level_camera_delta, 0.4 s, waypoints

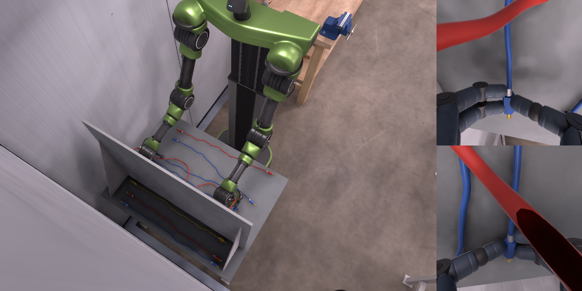R -464 1840 771, -28 96 -4, -36 -14 -92, 9, tips 0 -13 128, 12 14 130, -12 13 131. L 42 1814 453, 9 95 -29, 62 17 76, 4, tips 0 10 126, 12 -11 130, -12 -11 131. Base. Camera 2692, -3 91 42, 100 3 0

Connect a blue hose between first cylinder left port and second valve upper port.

R500505499500500500491t500503499i500495499m500495499 L500500499500500500496t500482487i500517490m500518488 B500500500
